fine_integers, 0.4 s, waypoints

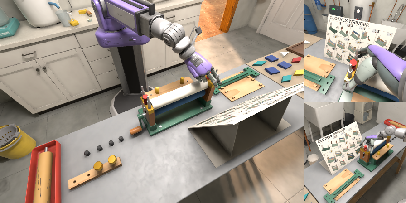R 526 469 185, -20 48 -86, 92 39 1, 93, tips 16 -10 122, 24 104 119, 6 105 123, -8 31 78, -18 33 70. Base. Camera 991 240 586, -65 -4 -76, 2 100 -7
52563,46944,18513,-14642,-22210,-4181,9310,1552,-988,12240,2436,10395,11868,623,10464,12337,-836,3142,7795,-1838,3261,7013,0,0,0

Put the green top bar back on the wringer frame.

52045,47758,26431,-14624,-22374,-4071,9310,1584,-944,12241,2428,10391,11933,619,10486,12333,-837,3136,7780,-1804,3283,7050,-1,1,0
